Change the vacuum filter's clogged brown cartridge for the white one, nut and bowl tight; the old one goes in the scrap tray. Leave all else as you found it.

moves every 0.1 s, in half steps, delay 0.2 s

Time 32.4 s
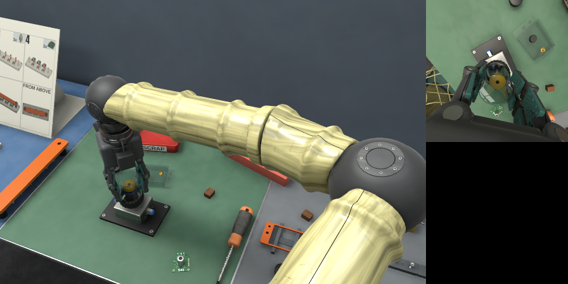C543 R451669400500600500591500542047e547592330

R498436500498540498500
R494444501498544500500
R480454503500548500500
R462468504500556500500e471472512
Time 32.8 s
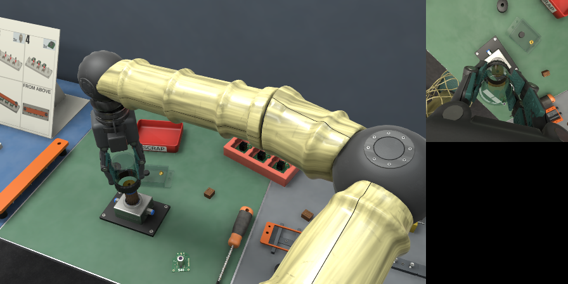C543 R451656400500600500598500518047e546584328

R436484505500570498500e451476527
R416498508500582500500e432472536
R404504510500588500500e423470538
R406504508500586500500e422472536
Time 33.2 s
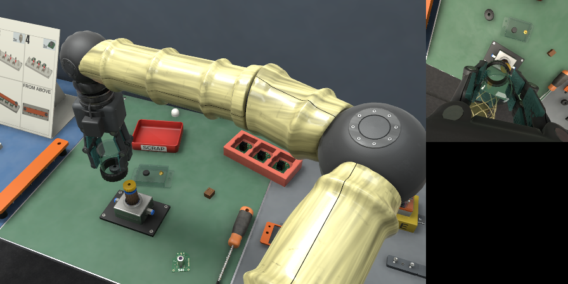C543 R441650401500600499596500471047e536578333

R420510506502580500500e432480530
R436520505502576500500e443484523
R452536505500578502500e452490519
R466552505500580502500e462496516
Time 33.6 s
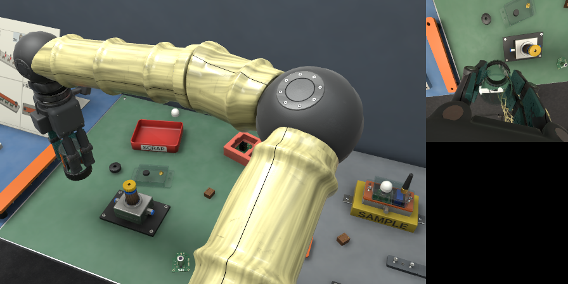C543 R422652402501600500560499420047e520573340

R480570501500584500500e472506514
R490582499500586500500e476512516
R498578500502578500500e482510513
R500568500502566500500e485510510
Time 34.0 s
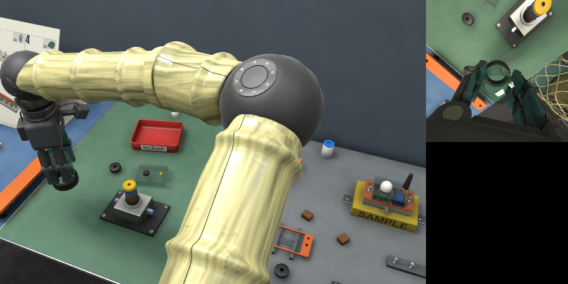C543 R416665403500600499502499400047e513574344

R502550498500550500500
R502534498500534500500
R500516500500518500500
hold
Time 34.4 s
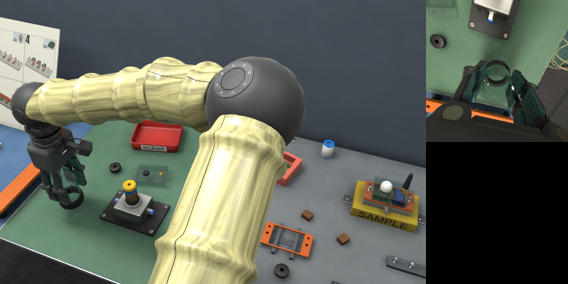C543 R416679403500600500458500409047e510575345

hold
hold
R500502498
R500506498
R500510500
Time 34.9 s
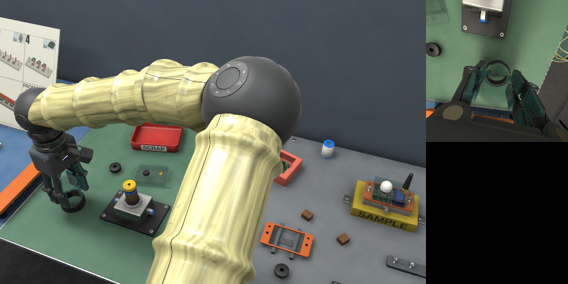C543 R416680403500600500453500412047e509575346

R500510500
R500510500
R498510500
R498510500
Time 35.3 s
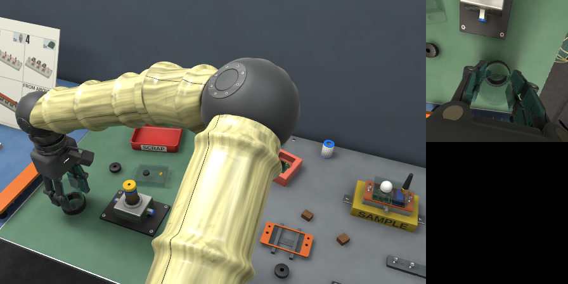C543 R416683403500600500453500412047e509576346

R500510500
R500510500e504508501
R500510498e505512503
R500510500
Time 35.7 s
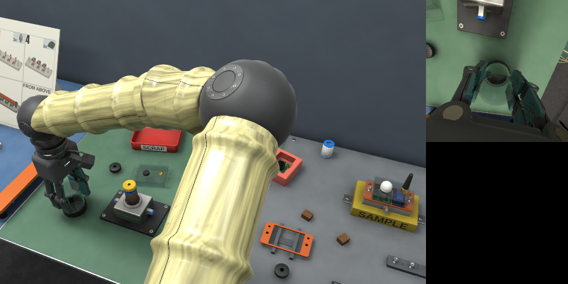C543 R416685403500600500453500412047e509578347

R500500500
hold
hold
hold
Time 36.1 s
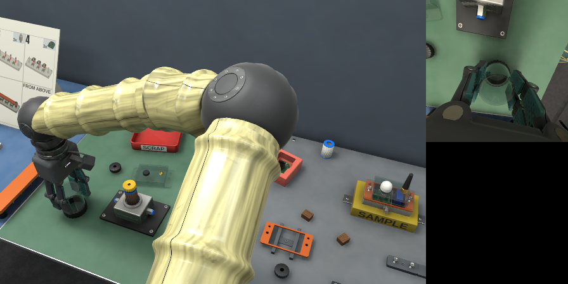C543 R416685403500600500453500412047e509578347

hold
hold
R500500500500500500529
hold
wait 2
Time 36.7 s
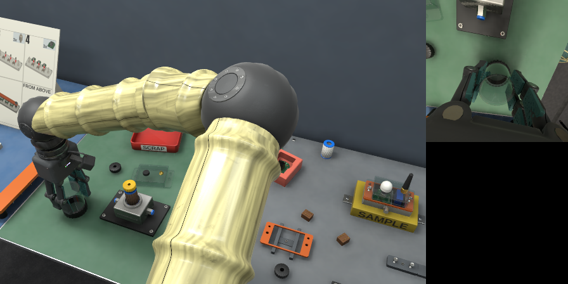C543 R416685403500600500453500412061e509578347

hold
hold
R500490498500504500500
R500470498500514500500
R498446500500524500500
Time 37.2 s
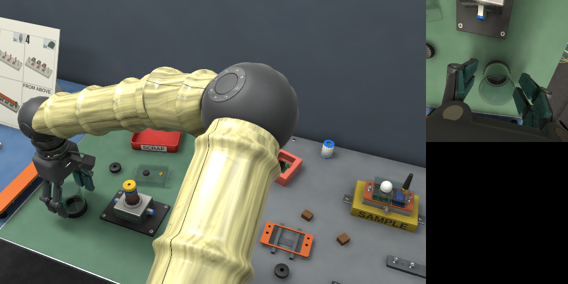C543 R416685403500600500453500412076e509578347

R498428500500532500500
R502424500500538500497e503454477
R506432499500542500500e507458477
R516446498500550500492e506458475
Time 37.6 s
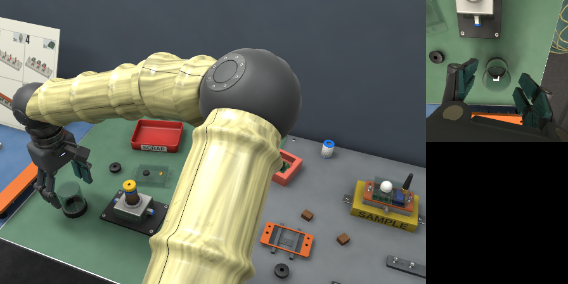C543 R416673403500600500436500423076e509568343

R526460496500562500500e510458472
R538472495500578500493e514458470
R552484494498592500500e515456467
R560490495498602500494e515454463
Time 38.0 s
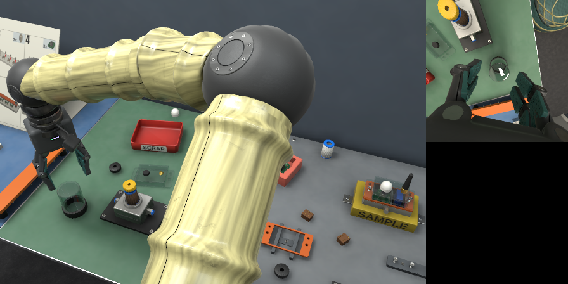C543 R420662402500600501410500456063e511559337

R564494495500606500500e513454464
R564498493500608500495e509454462
R564498493498608500500e503454463
R562500493498608500500e497454464
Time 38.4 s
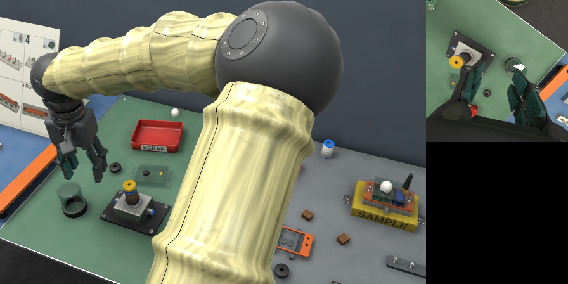C543 R433660401500600501405500532050e514549328

R558502494500604500500e491454467
R552508494500598500500e484460474
R540514496500584500500e477470483
R526524498500570498500e471480494
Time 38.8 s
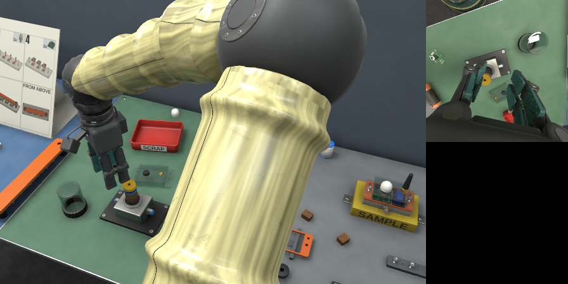C543 R447661400499600501458499591048e513539321

R512532498500556498500
R504536499500546500500
R500534500500538500500
R500526500500526500460
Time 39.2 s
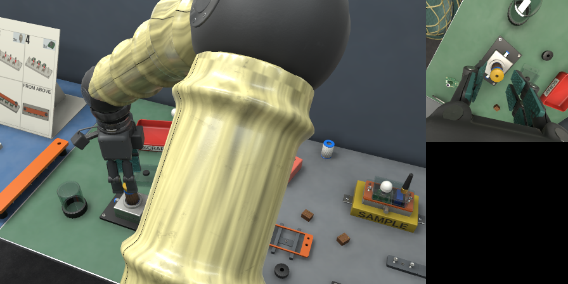C543 R452667399500600501507499600048e506536322

R498512500500512500460
R500502500500504500460
R500498500500500500468
hold
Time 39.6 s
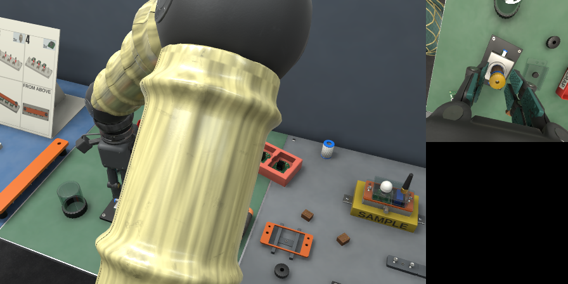C543 R452671399500600501523500597025e502536323

hold
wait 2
R500498498500450500500e541524506
R500498498500400498500
R500498498500382500500e576550509
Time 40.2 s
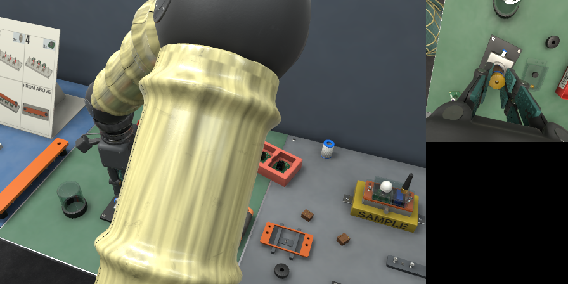C543 R452671399500600501519499598024e505538323

R500498498500380500500
R500498500500382500500e568554508
R500498500500386500500
R500498500500390500500e551550507
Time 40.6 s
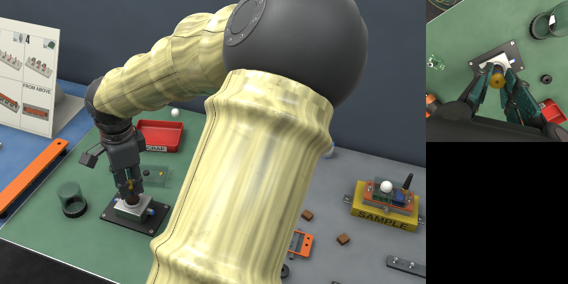C543 R452671399500600500436500577024e520549325

R500498500500392500500
R500498500500392500500e541546504
R500498500500392500500
R500498500500392500500e533540503
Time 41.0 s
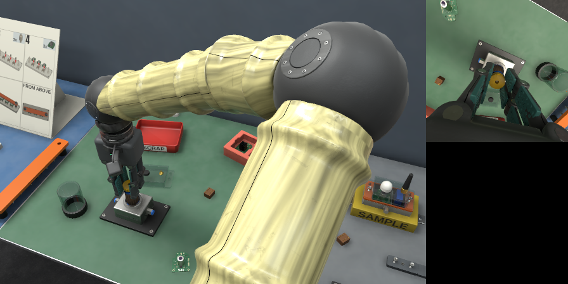C543 R452671399500600500400500505024e530559327

R500498500500394500500
R498498498500394500500e527538504
R498498498502394500500
R498498498500396500500e523534503
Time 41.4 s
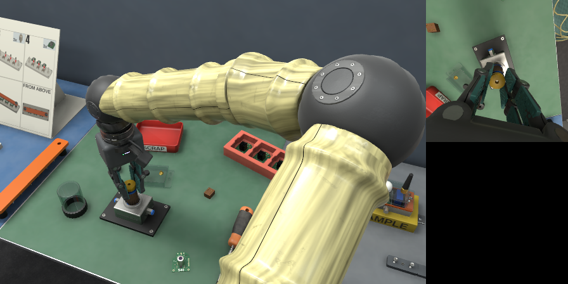C543 R452671399500600500428500431024e536567328

R498498498500398500500
R498498498500398502500e518530501
R498498498500396500500e518530501
R498498498502398500500
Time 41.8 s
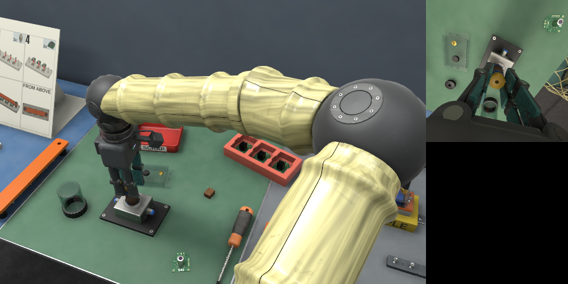C543 R452671400500600500498500400024e540574329

R498498498500398502500e516528500
R498498498500398502500
R497498496500398500500e514524500
R497498496500398500500
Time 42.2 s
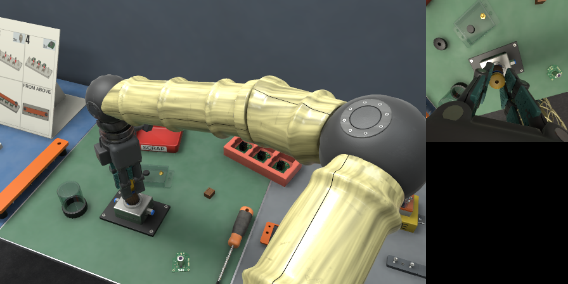C543 R452671400500600500569500428024e542579329

R497498496500396500500e512528502
R497498496500396500500
R500498498500398500500e510522501
R500498498500420500500
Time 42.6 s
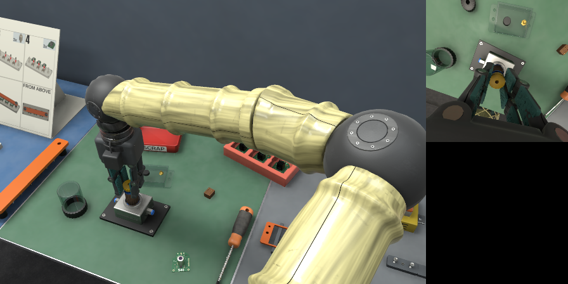C543 R451671400500600500600500497024e544585330

R500498498500462500500
hold
hold
R500498498500544500513e500494498
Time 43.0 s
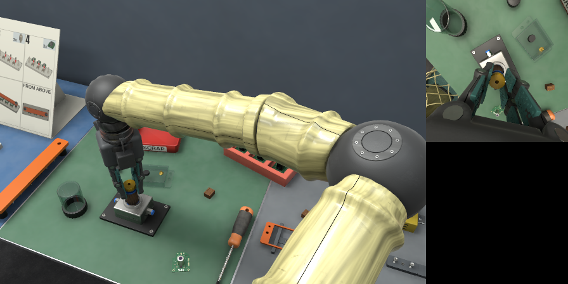C543 R451671400500600501591500542024e545587330

R500498498498588502500
R500498498498602502500e493478497
R500498498500602500500e492478497
R498500498500604500500
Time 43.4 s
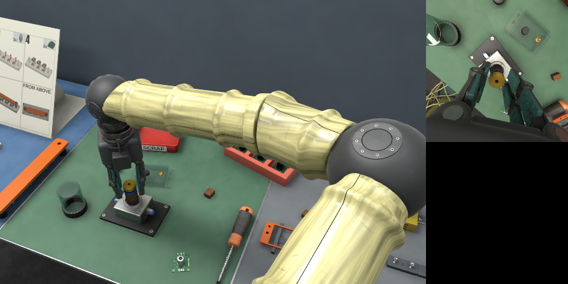C543 R452671400499600500600501502037e545584329

R500500500498602500500e490478499
R500498500498602500500
R500502500500602500500e490478497
R498500498500602500500
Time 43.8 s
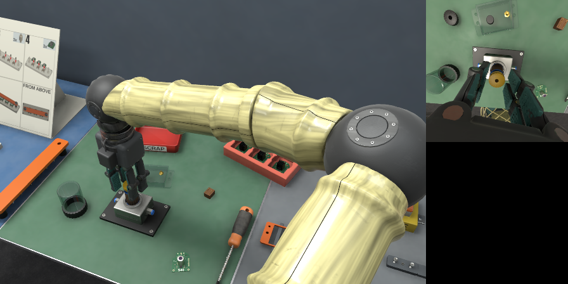C543 R452671399499600500572500431037e542578329

R498498498500604500500e486474498
R500496500500604500500
R500500500498602500500e486474498
R500500500498602500500
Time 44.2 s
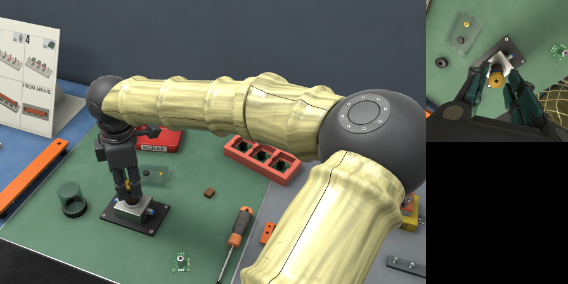C543 R451671399500600501503501400037e539572328

R500500500500602500500e481470497
R498498500500604500500
R500498500500606500500e477466497
R500498500500608500500
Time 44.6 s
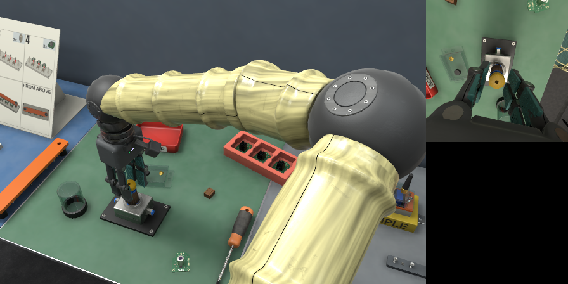C543 R452671399500600500432500427037e535566327

R500500500498608500500e471464496
R498498500498606500500
R498498500500606500500e467460495
R500498498500608500500
